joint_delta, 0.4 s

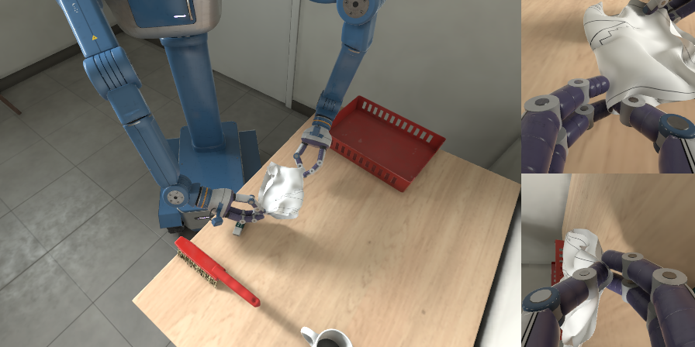R joints 73 -21 44 106 -50 12, 571 190 55, 20 91 -37, 18 -41 -89, 0, tips 0 -7 146, 12 3 147, -12 3 147. L joints 92 51 100 103 -62 -103, 455 348 67, 74 -45 -49, -54 -84 -3, 0, tips 0 8 146, 12 -7 148, -12 -2 146. Torso joints 689. Camera 997 153 799, -60 6 -80, 13 99 -2

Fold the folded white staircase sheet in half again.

R502502503505502498500t500521488i500486492m500482491 L490467497532487499500t500483492i500514493m500512495
